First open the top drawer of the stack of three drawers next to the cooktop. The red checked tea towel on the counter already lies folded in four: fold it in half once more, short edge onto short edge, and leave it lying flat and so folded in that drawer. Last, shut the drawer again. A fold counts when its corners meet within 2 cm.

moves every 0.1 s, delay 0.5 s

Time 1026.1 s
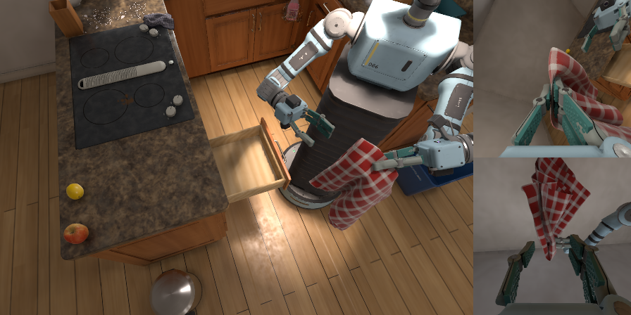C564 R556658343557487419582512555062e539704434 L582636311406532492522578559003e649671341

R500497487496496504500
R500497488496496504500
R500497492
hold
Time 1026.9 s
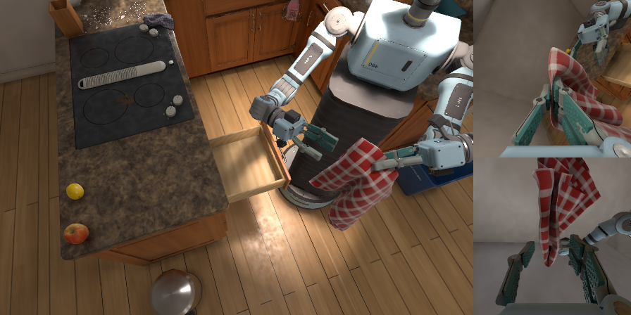C564 R557656331570484430571530564062e543697416 L582636311406532492522578559003e649671341

hold
hold
hold
hold
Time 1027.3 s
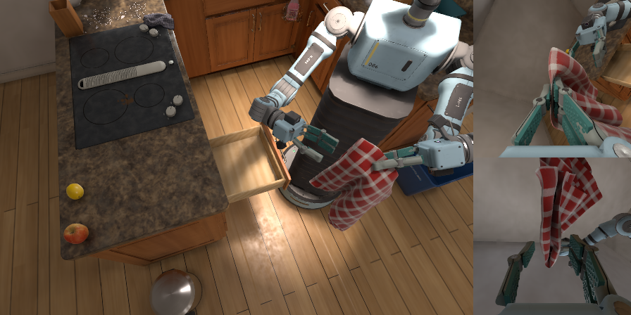C564 R557655330570485430571530564062e543696415 L582636311406532492522578559003e649671341

R502500497501497501500
R504499493502494501500
R505499490502492501500
R505499490502493501500
R505499492502496501500
R506500493502498501500
R506501494501499500500
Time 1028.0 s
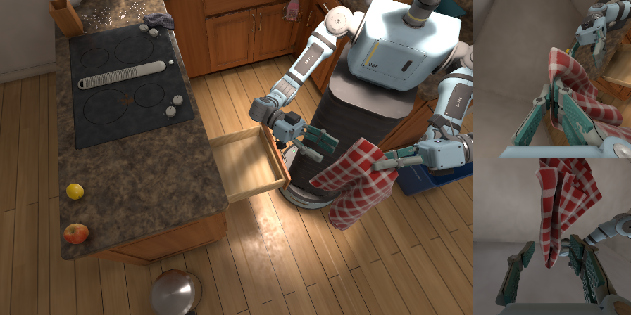C564 R557655330571485431570530565062e543696414 L582636311406532492522578559003e649671341

R506500495
R506501495
R505501494
R505501494
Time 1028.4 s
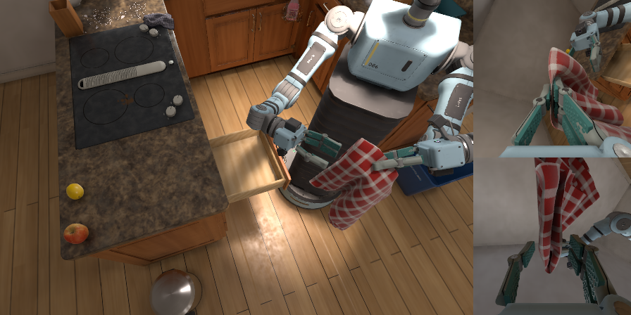C564 R559655326578488438562529572062e544690407 L582636311406532492522578559003e649671341

R506501495
R504501497
hold
hold
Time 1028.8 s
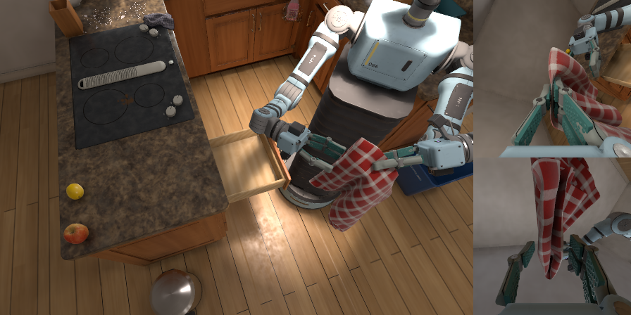C564 R562656323578488439562529573062e546689404 L582636311406532492522578559003e649671341

R500500501
hold
hold
hold
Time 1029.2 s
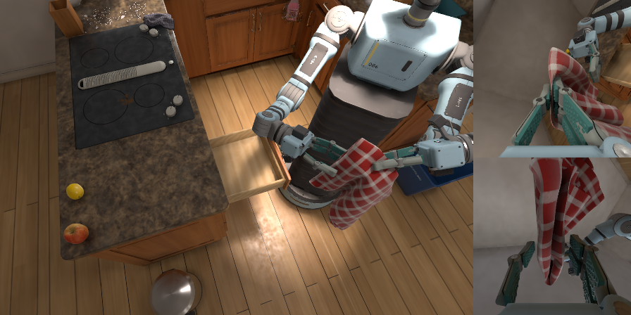C564 R564656321578488439562528573062e548689403 L582636311406532492522578559003e649671341

hold
hold
hold
hold
hold
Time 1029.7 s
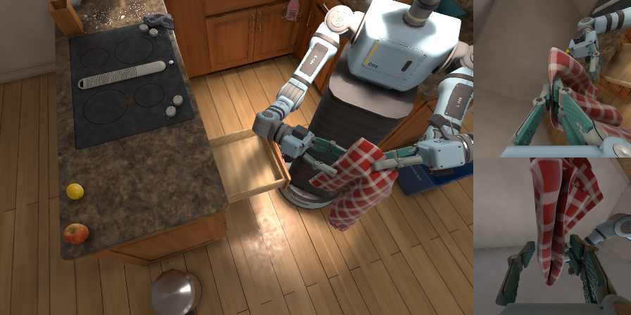C564 R564656321578488439562528573062e548689403 L582636311406532492522578559003e649671341

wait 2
R500500500500500500460
R500500500500500500460
R501499500500500500460
R501499501500500500463
R500500501
hold
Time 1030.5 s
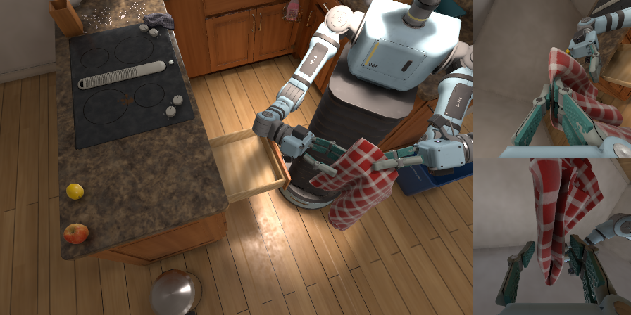C564 R564656321578488439562528573062e548689403 L582636311406532492522578559003e649671341

hold
hold
hold
hold
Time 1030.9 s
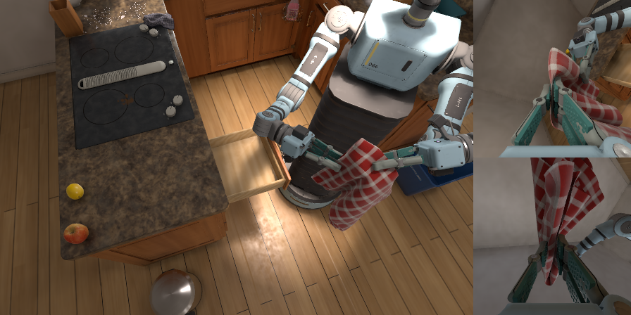C564 R564656321578488439562528573015e548689403 L582636311406532492522578559003e649671341

hold
hold
hold
hold
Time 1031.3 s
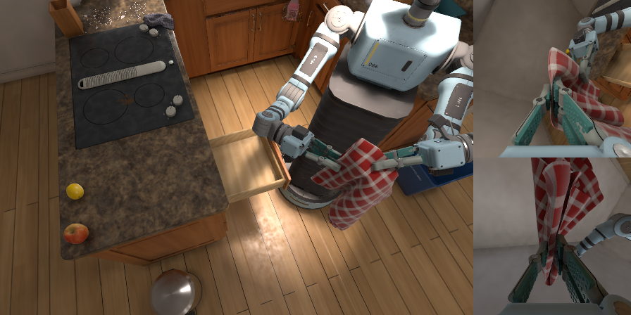C564 R564656321578488439562528573014e548689403 L582636311406532492522578559003e649671341

hold
hold
hold
hold
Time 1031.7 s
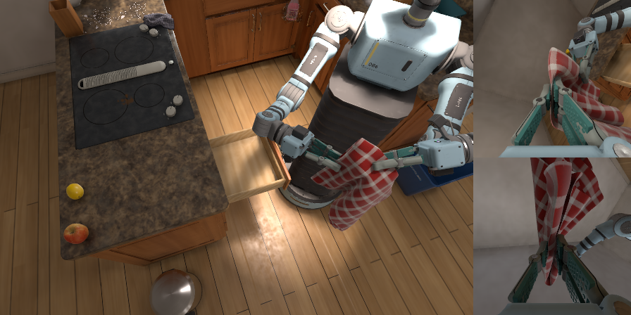C564 R564656321578488439562528573014e548689403 L582636311406532492522578559003e649671341

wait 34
R500499500500500500493
R500499500500500500493
R501500500500500500494
hold
R500500501500500500495
hold
hold
hold
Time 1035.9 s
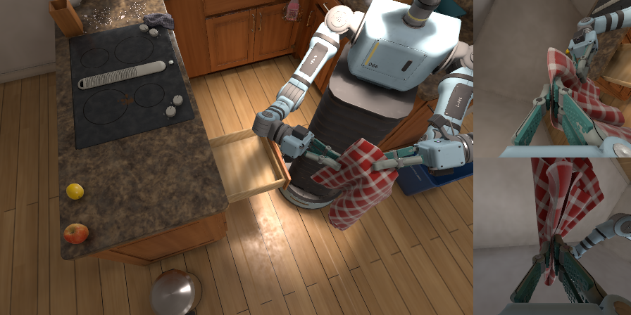C564 R564656321578488439562528573005e548689403 L582636311406532492522578559003e649671341

hold
hold
hold
hold
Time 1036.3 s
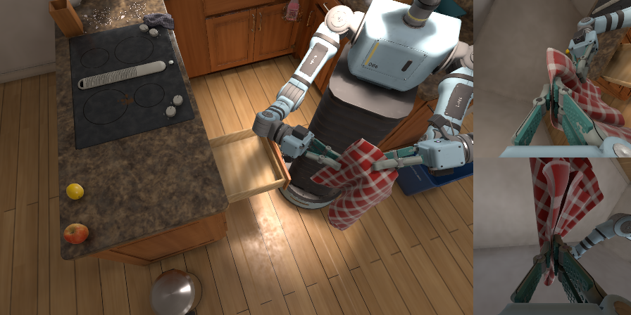C564 R564656321578488439562528573003e548689403 L582636311406532493522578559003e649671341

hold
hold
hold
hold
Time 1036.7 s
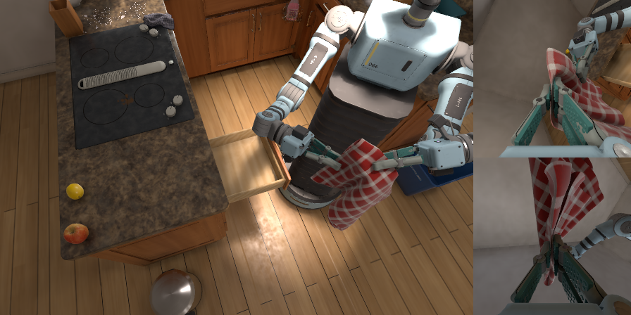C564 R564656321578488439562528573003e548689403 L582636311406532493522578559003e649671341

R501505500502500502500 L502507500503500501500
R501511501504500504500 L505516499505500502500
R502513501505500505500 L506520499506501502500
R502513501506500505500 L506520499507502502500
R502514502506500505500 L506520499507501501500
R502515503506500505500 L506520499507501501500
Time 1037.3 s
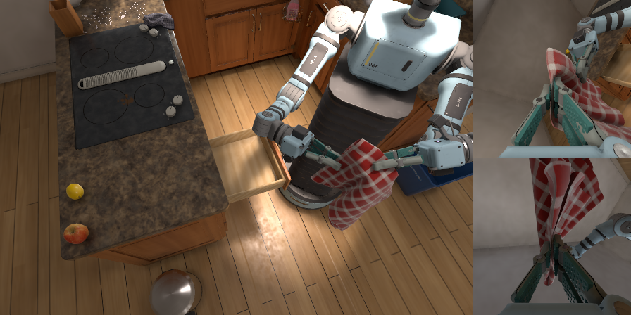C564 R564656321578488439562528573003e548689403 L582636311406532493522578559003e649671341

R502515502505499505500 L506520499507501501500
R501515502505499505500 L505520499507501501500
R501514501506500505500 L505520500507501501500
R501514502506500505500 L505520500506501502500
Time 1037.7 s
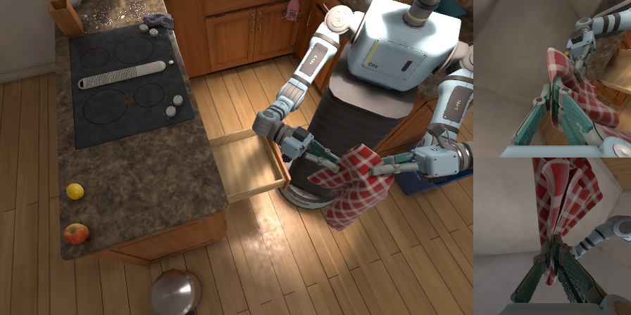C564 R565661321579497438560527575003e548689403 L584643311405530496520573565003e653678342

R502514502506499505500 L504520500506501502500
R502514502506499505500 L504521500507501501500
R501513501506500504500 L505520500507501501500
R501513501506500505500 L505520501507502501500
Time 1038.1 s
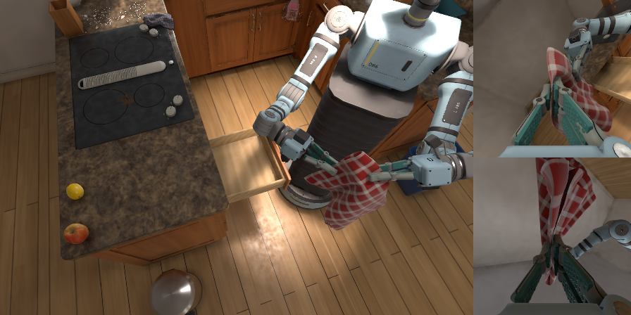C564 R565668322579507439558525577003e548690404 L586652310404528500519566572003e658685343

R502514501505500505500 L504520501506502501500
R502515502505500505500 L504521502506501501500
R502514502506500505500 L504520502507500501500
R502514502506499505500 L504520501507501501500
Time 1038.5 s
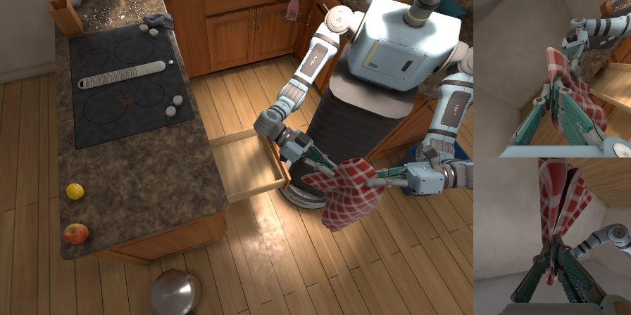C564 R566674323578518440556523580003e549691404 L588661310403525504519559578003e662691346

R501514501506499505500 L504521501506501501500
R501515501506500505500 L504521501506501501500
R501514501506500505500 L503520501507501501500
R501514502506500505500 L503520501507501501500
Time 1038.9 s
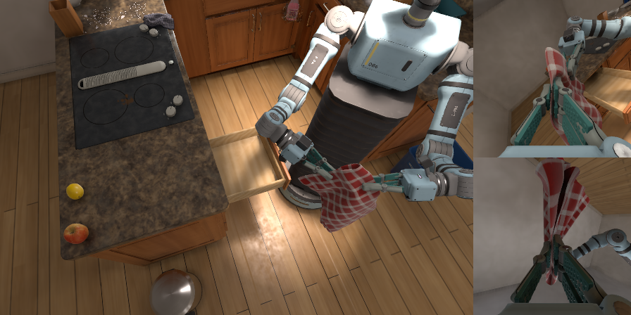C564 R566680323576528442555520581003e550691403 L590670311403523508519552583003e666696348

R501514502505500505500 L503520502506501501500
R502514502505500505500 L503520502506501501500
R502514502506500505500 L503520502507501501500
R501513501506500504500 L503519502507500501500
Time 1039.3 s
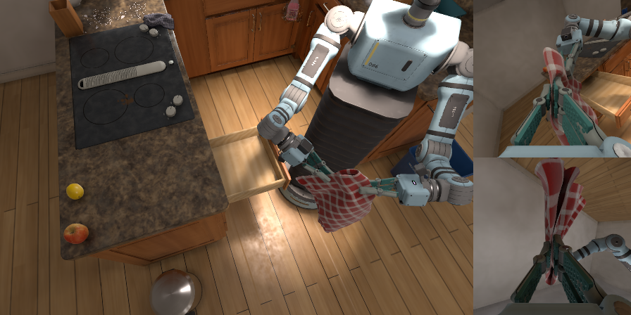C564 R567686324575538445553517583003e551691402 L591678311403520511519545587003e669700351

R501514501506499504500 L503521502506500501500
R501514501505499505500 L503521502506501501500
R502515502505500505500 L503521502507501501500
R503514502506500505500 L503520502507501501500
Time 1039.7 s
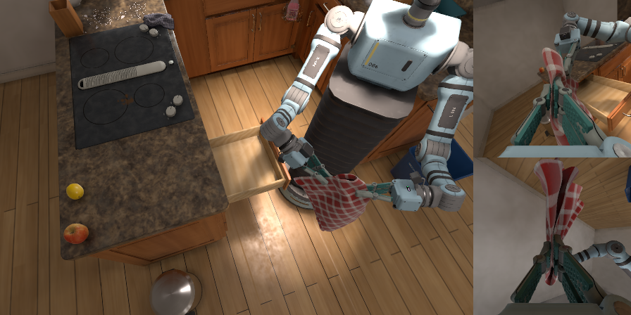C564 R567693324572547448552514585003e553692401 L593687311403517515520536591003e671703354

R503514502506500505500 L503520502506501501500
R502513501505500505500 L502519502506501501500
R502514501505500505500 L502520503506500501500
R502514501506500505500 L502521503507500501500
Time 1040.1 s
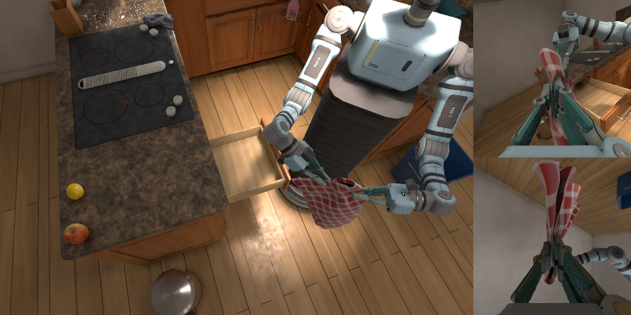C564 R568699325569555453550510586003e555691400 L594696312402513517520528594003e673706356

R501514501506500505500 L502521504507501501500
R501514500506499505500 L502520504506501501500
R502514501505499505500 L502520504506501501500
R502513502505500505500 L503520503506501501500
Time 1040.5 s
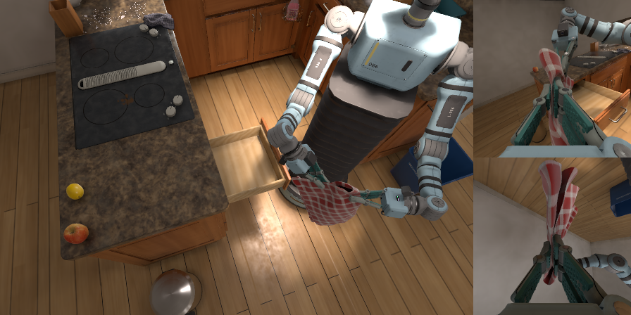C564 R569705325565564458550507587003e558692399 L595705313402509520521519596003e674707357

R502512502505501504500 L503520503506501500500
R502511501505500503500 L502518503506501500500
L501511502
R500501500501500501500 L500504501
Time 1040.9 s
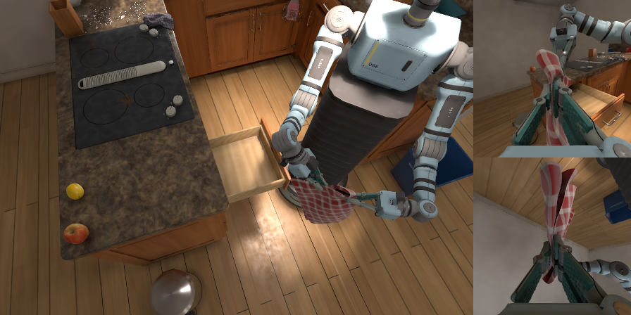C564 R569711325560571464549503587003e560691397 L596714314402504521522510597003e673708359

R500500501500500501500
R500500501 L500499500501500500500
hold
hold
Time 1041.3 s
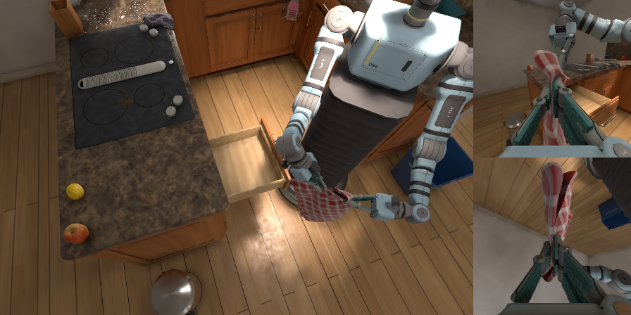C564 R570717326556577469548500587003e563691396 L597722316403500523523502597003e672707358

L500500500
hold
hold
hold
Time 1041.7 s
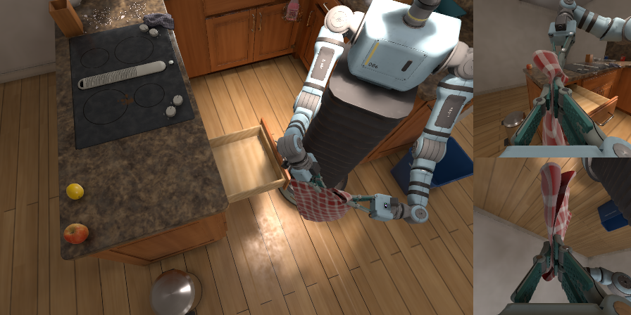C564 R570717326555578470548500588003e563691396 L597723316403500523523501597003e672707358

hold
hold
hold
hold
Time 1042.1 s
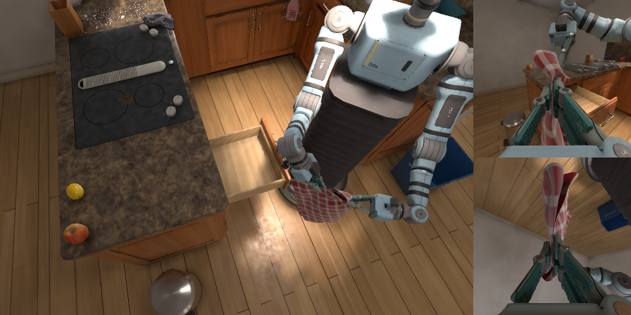C564 R570717326555578470548500588003e563691396 L597723316403500523523500597003e672707358

hold
hold
hold
hold
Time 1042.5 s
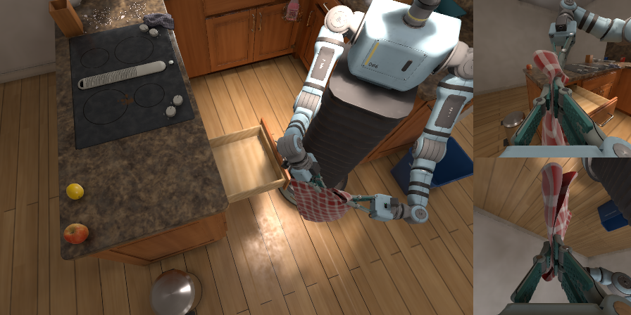C564 R570717326555578470548500588003e563691396 L597723316403500523523500597003e672707358

hold
hold
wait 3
L500500501500500500536
hold
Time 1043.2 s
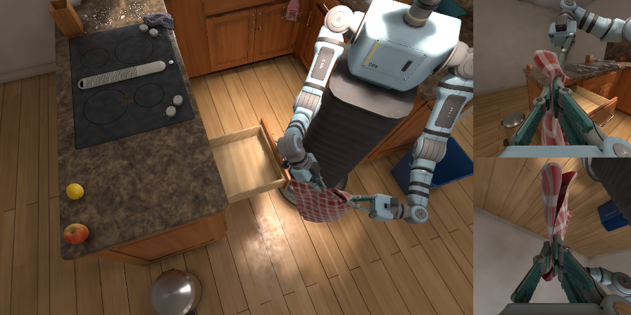C564 R570717326555578470548500588003e563691396 L597723316403500523523500597003e672707358

hold
hold
hold
hold
hold
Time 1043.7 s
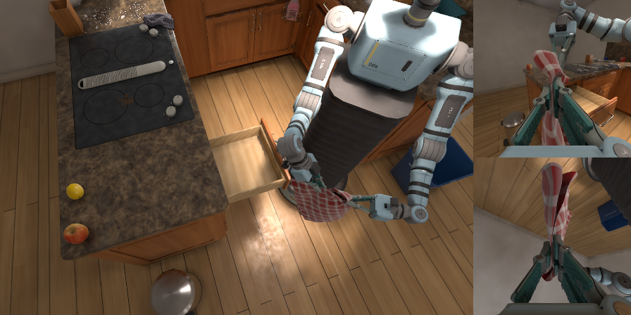C564 R570717326555578470548500588003e563691396 L597723316403500523523500597006e672707358

hold
hold
L509500498
L518499496
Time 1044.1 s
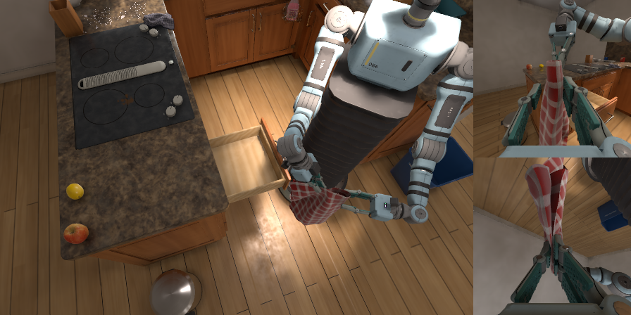C564 R570717326555578470548500588003e563691396 L597723316403500523523500597039e672707358

L522499495
R501499500 L522499495
L521499496
L522500496
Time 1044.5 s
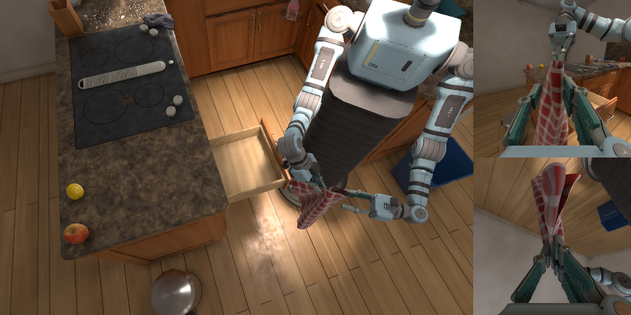C564 R570717326555578470548500588003e563691396 L597723316403500523523500597039e672707358

L530499494
L537499492
L537500492
L531499493
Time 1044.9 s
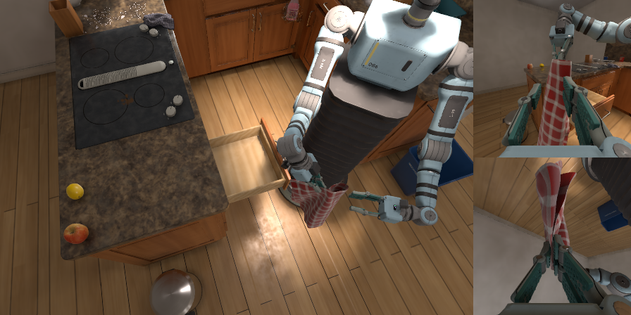C564 R570717326555578470548500588003e563691396 L605723314403500523523500597039e677707357

L518499496
hold
hold
hold
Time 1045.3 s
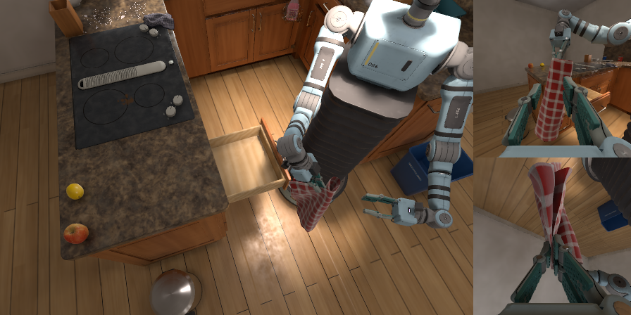C564 R570717326555578470548500588003e563691395 L617723311403501523523500597039e685705355

hold
hold
hold
hold
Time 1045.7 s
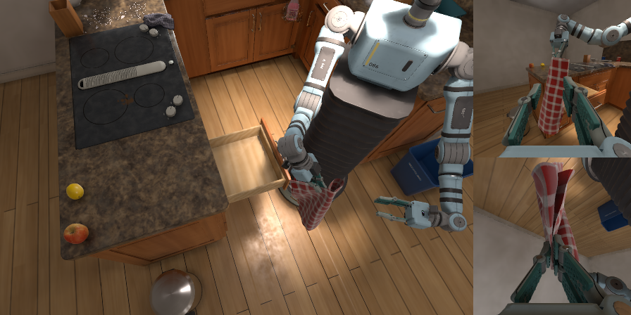C564 R570717326555578470548500588003e563691396 L626723309403500523523500597039e688703353

hold
hold
hold
hold
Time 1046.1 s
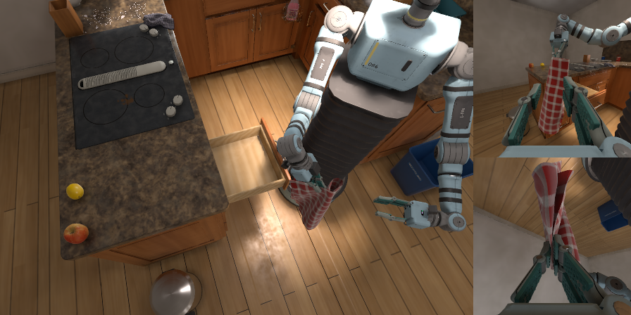C564 R570717326555578470548500588003e563691396 L626723309403500523523500597039e688703353

hold
hold
hold
hold
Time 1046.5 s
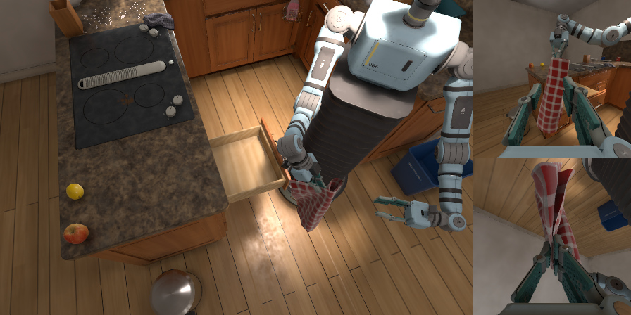C564 R570717326555578470548500588003e563691396 L626723309403500523523500597039e688703353

hold
hold
hold
hold
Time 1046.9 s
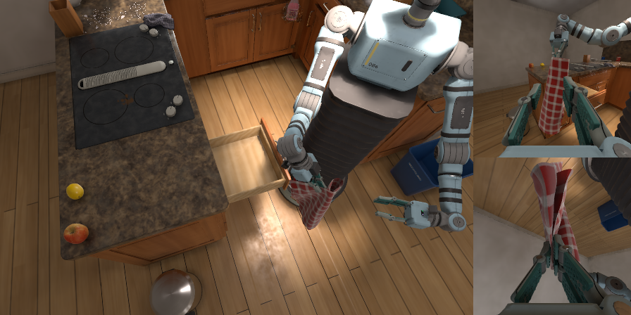C564 R570717326555578470548500588003e563691395 L626723309403500523523500597039e688703353

hold
hold
hold
hold
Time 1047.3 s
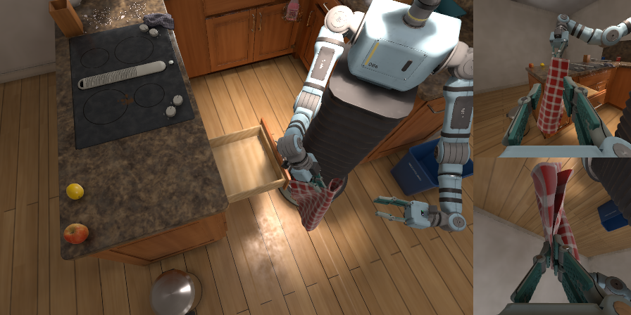C564 R570717326555578470548500588003e563691396 L626723309403500523523500597039e688703353

hold
hold
hold
hold
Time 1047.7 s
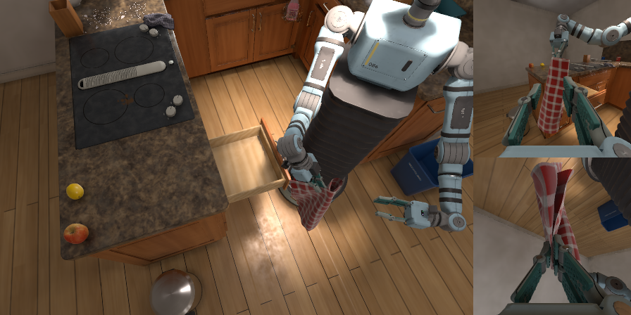C564 R570717326555578470548500588003e563691396 L626723309403500523523500597039e688703353

hold
hold
hold
hold
